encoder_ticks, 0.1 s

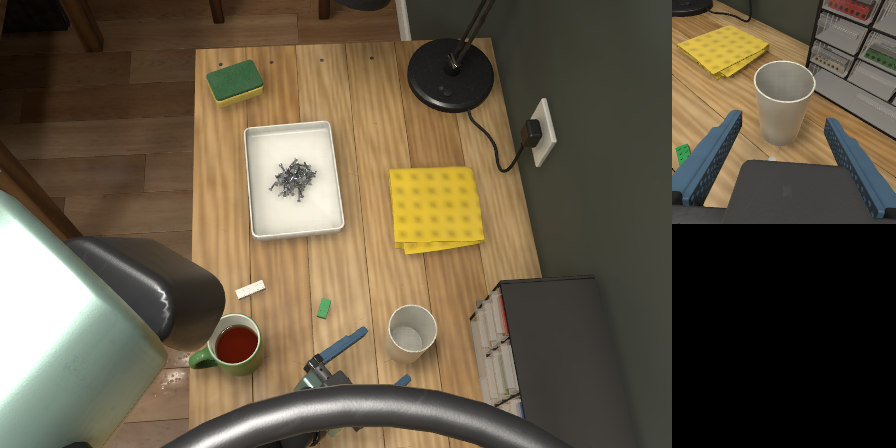R joints 28 -38 -2 130 27 -36 -32, 398 -87 111, 86 -12 -49, -14 -99 0, 80. Torso joints 685. Camera 193 -147 1027, 32 25 -91, 65 -76 3
2364,1617,2027,3524,2353,1640,1679,80,685

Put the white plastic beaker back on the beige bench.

2366,1595,2030,3567,2348,1620,1688,80,685
